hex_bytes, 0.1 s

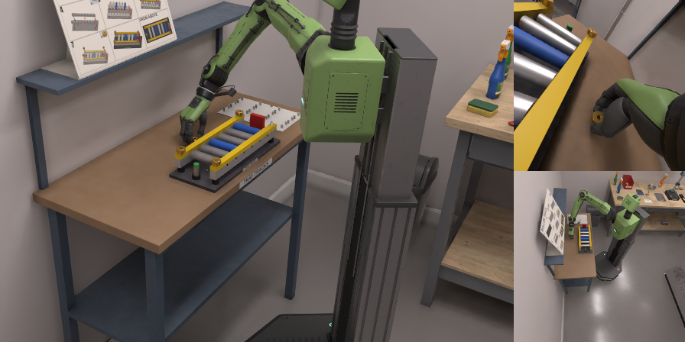R -157 953 1901, 0 100 0, -67 0 -74, 21, tips 15 28 125, 24 65 125, 6 64 125, -10 40 60. Base. Camera 964, 2 49 87, 100 -5 0

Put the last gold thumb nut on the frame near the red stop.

7F88047A9800800800EF97F9810802800800800800800800800800800800800800
